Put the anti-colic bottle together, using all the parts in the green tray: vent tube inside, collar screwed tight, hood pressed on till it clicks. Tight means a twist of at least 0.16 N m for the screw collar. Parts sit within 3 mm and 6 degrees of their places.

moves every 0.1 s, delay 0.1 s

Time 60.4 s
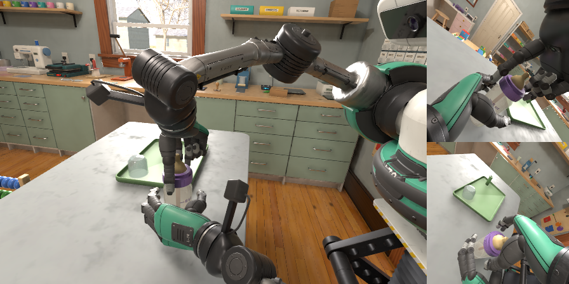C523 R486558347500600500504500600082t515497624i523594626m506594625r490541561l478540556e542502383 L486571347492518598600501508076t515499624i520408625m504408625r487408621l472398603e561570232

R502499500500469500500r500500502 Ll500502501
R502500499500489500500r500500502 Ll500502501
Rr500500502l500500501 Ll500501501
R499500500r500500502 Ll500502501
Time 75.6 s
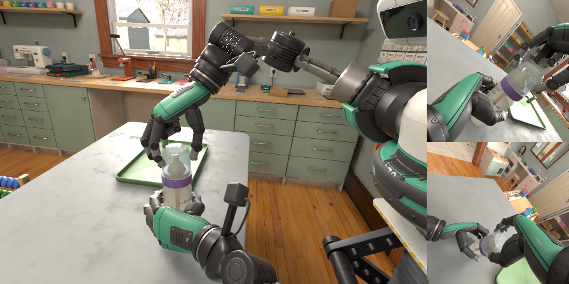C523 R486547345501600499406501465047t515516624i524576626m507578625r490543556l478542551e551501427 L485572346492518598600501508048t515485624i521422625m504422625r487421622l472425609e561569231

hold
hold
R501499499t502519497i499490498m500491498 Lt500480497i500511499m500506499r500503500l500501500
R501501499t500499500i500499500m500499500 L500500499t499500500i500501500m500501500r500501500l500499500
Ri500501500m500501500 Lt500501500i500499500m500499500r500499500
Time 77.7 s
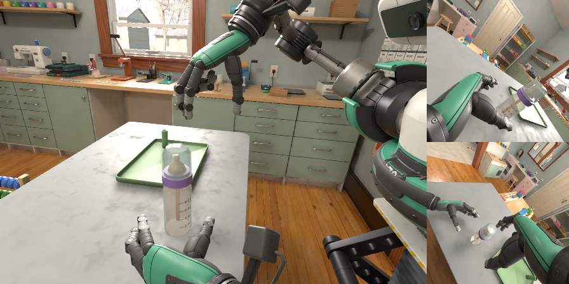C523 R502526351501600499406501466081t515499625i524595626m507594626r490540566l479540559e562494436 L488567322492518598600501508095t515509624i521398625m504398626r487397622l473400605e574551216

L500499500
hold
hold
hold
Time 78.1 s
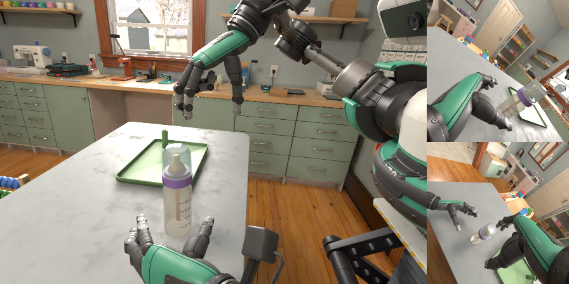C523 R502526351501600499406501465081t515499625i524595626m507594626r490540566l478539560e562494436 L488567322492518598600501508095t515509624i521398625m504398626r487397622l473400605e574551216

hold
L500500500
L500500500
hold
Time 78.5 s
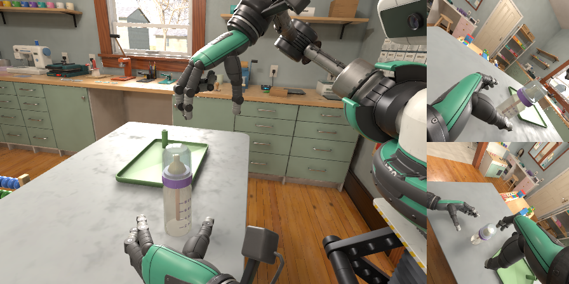C523 R501526351501600499406501465081t515499625i524595626m507594626r490540566l478539560e562494436 L488567322492518598600501508095t515509624i521398625m504398626r487397622l473400605e574551216

hold
hold
hold
hold
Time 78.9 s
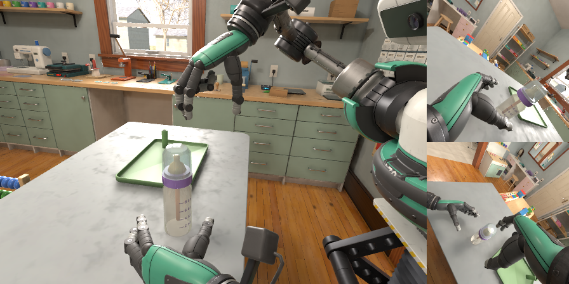C523 R501526351501600499406501465081t515499625i524595626m507594626r490540566l478539560e562494436 L488567322492518598600501508095t515509624i521398625m504398626r487397622l473400605e574551216

done
